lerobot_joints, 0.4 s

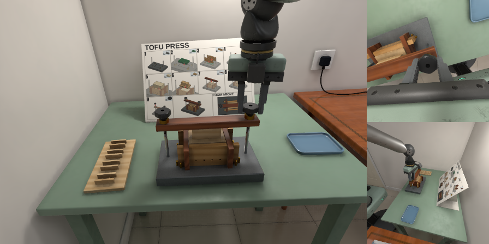R joints -21 10 11 105 -2 65 47, 423 228 929, 0 0 -100, -24 -97 0, 35. Torso joints 355. Base. Camera -19 381 1156, 87 2 -50, -1 -100 -6
{"j1.pos": -21.2, "j2.pos": 10.4, "j3.pos": 10.9, "j4.pos": 105.3, "j5.pos": -2.1, "j6.pos": 64.7, "j7.pos": 46.8, "grip.pos": 31, "t1.pos": 355.3, "forward.pos": 0.0, "left.pos": 0.0, "turn_left.pos": 0.0}

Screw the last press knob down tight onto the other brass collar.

{"j1.pos": -22.1, "j2.pos": 10.4, "j3.pos": 9.7, "j4.pos": 105.3, "j5.pos": -1.8, "j6.pos": 64.7, "j7.pos": 57.5, "grip.pos": 27, "t1.pos": 355.4, "forward.pos": 0.0, "left.pos": 0.0, "turn_left.pos": 0.0}
